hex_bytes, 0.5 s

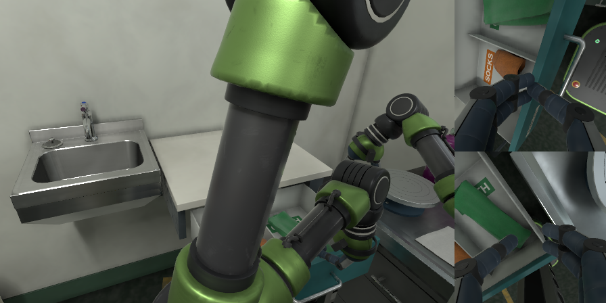R 390 436 677, 6 99 10, 99 -4 -10, 28, tips 0 -24 146, 12 22 146, -12 22 146. L 238 493 465, -18 86 48, 50 50 -71, 0, tips 0 5 145, 12 -4 147, -12 -4 146. Base. Camera 1337, 2 46 89, 100 -4 0

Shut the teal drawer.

800800800800800800C6480080080080080080080080080078FBDDB169D97E99DFFFF800800800800800800800800800800800800
